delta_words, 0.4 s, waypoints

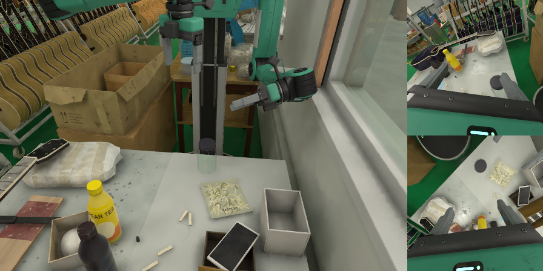R -57 249 703, -1 100 -1, 79 0 -61, 90. L 95 376 705, -95 29 -13, 5 53 84, 110. Camera 648, 0 57 82, 100 0 0

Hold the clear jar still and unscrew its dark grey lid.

R right 52 up 14 away 23 cw 7 L up 46 away 26 tipaway 24 ccw 4 tipleft 6
